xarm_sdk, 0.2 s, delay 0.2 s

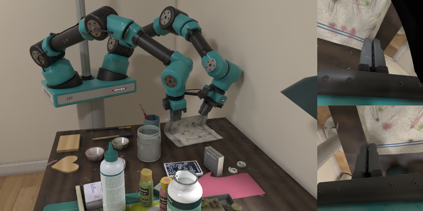R 721 92 830, -18 20 -96, 94 -25 -23, 2. L 748 217 833, -23 -37 -90, -96 -5 27, 2. Camera 1478 -510 1258, -77 53 -37, 56 83 1
right.set_servo_cartesian([720.6, 92.3, 830.0, -166.5, -8.3, 73.4])
right.set_gripper_position(19)
left.set_servo_cartesian([748.0, 217.4, 833.5, 163.1, -20.0, -80.8])
left.set_gripper_position(17)

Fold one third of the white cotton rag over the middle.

right.set_servo_cartesian([742.6, 87.7, 792.7, -164.4, -8.4, 73.1])
right.set_gripper_position(209)
left.set_servo_cartesian([768.7, 212.6, 794.6, 160.8, -19.4, -80.1])
left.set_gripper_position(207)
